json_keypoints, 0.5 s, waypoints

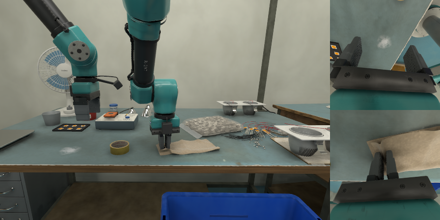R 695 14 17, 0 0 -100, 71 -71 0, 10. L 560 230 132, 0 0 -100, -82 -57 0, 90. Camera 223 -285 277, 82 52 -23, 53 -85 1
{"right": {"points": [695.0, 13.7, 137.3, 684.8, 24.1, 17.3, 706.0, 3.0, 17.4]}, "left": {"points": [560.6, 229.4, 252.2, 515.2, 198.0, 132.2, 605.6, 261.1, 132.2]}}

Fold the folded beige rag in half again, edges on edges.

{"right": {"points": [687.1, 21.9, 138.5, 665.5, 43.4, 16.5, 718.8, -9.7, 21.0]}, "left": {"points": [560.5, 229.4, 252.2, 515.2, 198.0, 132.3, 605.6, 261.1, 132.2]}}
